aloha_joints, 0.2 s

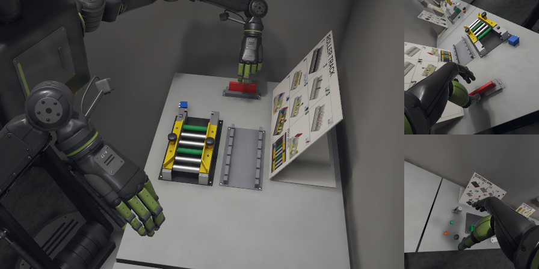R joints 81 49 -48 112 -115 104 -131, 487 -228 373, 0 0 -100, 100 0 0, 96, tips 15 -12 123, 21 106 124, 4 106 125, -13 107 122, -28 104 102. L joints 65 78 -89 50 138 -80 -110, 371 575 86, -1 0 -100, -34 94 0, 37, tips 15 -21 124, 24 -73 126, 6 -73 125, -10 -41 66, -22 -39 59. Torso joints 460. Base. Camera 807 -580 991, -33 64 -70, 88 47 1
[1.138, 1.355, -1.545, 0.875, 2.409, -1.390, -1.923, 0.39, 0.015, -0.021, 0.124, 0.024, -0.073, 0.126, 0.006, -0.073, 0.125, -0.010, -0.041, 0.066, -0.022, -0.039, 0.059, 1.421, 0.860, -0.837, 1.961, -2.001, 1.812, -2.281, 1.00, 0.015, -0.012, 0.123, 0.021, 0.106, 0.124, 0.004, 0.106, 0.125, -0.013, 0.107, 0.122, -0.028, 0.104, 0.102, 0.460, 0.000, 0.000, 0.000]

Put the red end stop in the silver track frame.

[1.114, 1.331, -1.577, 0.838, 2.457, -1.369, -1.962, 0.25, 0.015, -0.028, 0.123, 0.023, -0.069, 0.125, 0.006, -0.070, 0.124, -0.010, -0.041, 0.065, -0.021, -0.039, 0.060, 1.423, 0.859, -0.837, 1.959, -2.001, 1.813, -2.282, 1.00, 0.015, -0.012, 0.123, 0.021, 0.106, 0.124, 0.004, 0.106, 0.125, -0.013, 0.107, 0.122, -0.028, 0.104, 0.102, 0.460, 0.000, 0.000, 0.000]
